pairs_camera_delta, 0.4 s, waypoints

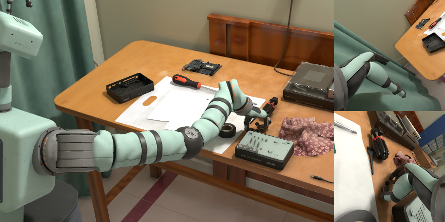R 301 68 1707, 7 83 55, 99 -14 9, 12, tips 14 22 91, 15 57 92, 5 36 63. L -510 -351 1765, 7 83 55, -52 50 -69, 81, tips 13 10 103, 18 -89 104, 3 -89 105. Camera 1017, -7 -83 -55

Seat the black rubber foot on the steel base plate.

R: position x=+0 y=+1 z=+1 rotation rx=-0.2 ry=+0.2 rz=+0.1 grip=+1 thumb thumb_x=+0 thumb_y=+0 thumb_z=+0 index index_x=+0 index_y=+0 index_z=+0 middle middle_x=+0 middle_y=+0 middle_z=+0 | L: position x=+0 y=+0 z=+0 rotation rx=+0.0 ry=+0.0 rz=-0.1
